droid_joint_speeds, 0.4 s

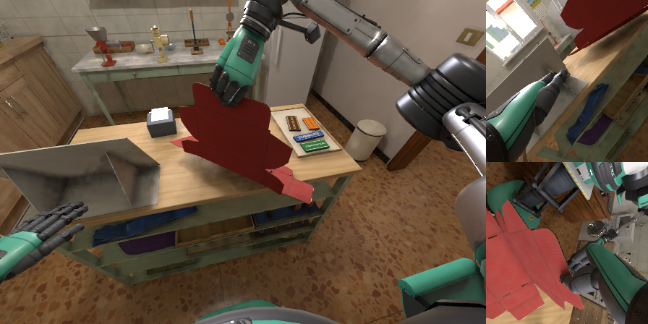R joints 91 38 -68 82 115 -96 -115, 501 -95 1181, 42 31 -85, -86 44 -27, 0, tips 16 41 124, 19 55 125, 3 50 125, -12 46 121, -27 49 109. L joints 64 115 -100 138 24 -6 48, 324 317 960, 26 -11 -96, -88 38 -29, 29, tips 55 -104 74, 27 -143 97, 4 -153 102, -17 -144 98, -40 -123 85. Torso joints 337. Base. Head -14 44. Camera 98 -21 1395, 67 -18 -72, -25 -97 1

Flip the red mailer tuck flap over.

[-0.07, 0.18, 0.06, 0.43, -0.26, 0.38, 0.88, 1.00, -0.002, -0.001, 0.000, 0.000, 0.000, 0.000, 0.002, -0.003, -0.003, 0.000, 0.000, 0.000, 0.000, 0.000, 0.000, 0.01, 0.00, -0.02, 0.00, -0.01, 0.00, 0.00, 0.70, 0.000, 0.000, 0.000, 0.000, 0.000, 0.000, 0.000, 0.000, 0.000, 0.000, 0.000, 0.000, 0.000, 0.000, 0.000, 0.002, 0.000, 0.000, 0.000, 0.00, 0.00]
